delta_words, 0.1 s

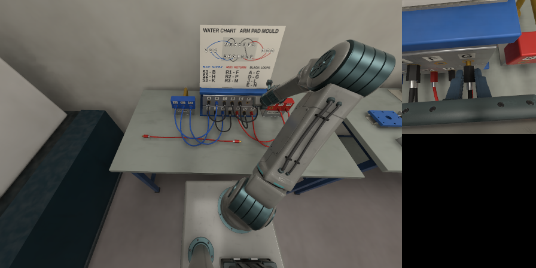R 350 586 631, 1 82 57, 100 0 -2, 19. Base. Head 0 55. Camera 1536, 0 82 57, 100 0 0

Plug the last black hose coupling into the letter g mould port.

R away 5 tipaway 0 close 19 B500500500 E500500
